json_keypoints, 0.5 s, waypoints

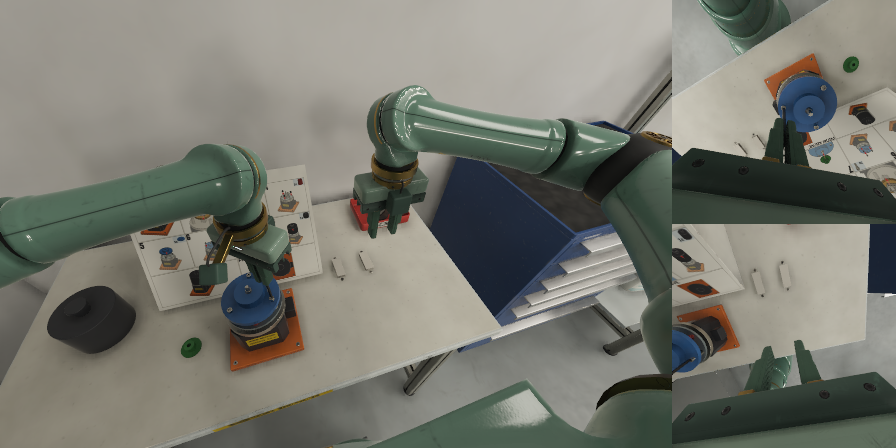R 416 -214 263, 0 0 -100, -3 -100 0, 30. L 399 18 236, 0 -1 -100, 66 75 -1, 4. Base. Camera 120 -25 627, 66 -21 -72, -31 -95 0
{"right": {"points": [416.7, -213.6, 382.8, 417.0, -189.2, 262.7, 415.4, -238.7, 262.9]}, "left": {"points": [399.0, 19.0, 355.5, 407.3, 27.0, 235.4, 391.1, 8.8, 235.6]}, "base": [0.0, 0.0, 0.000]}

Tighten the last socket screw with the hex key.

{"right": {"points": [416.8, -213.5, 382.8, 417.1, -189.1, 262.7, 415.6, -238.6, 262.9]}, "left": {"points": [397.9, 18.8, 358.1, 408.3, 17.6, 238.1, 388.3, 16.8, 238.0]}}
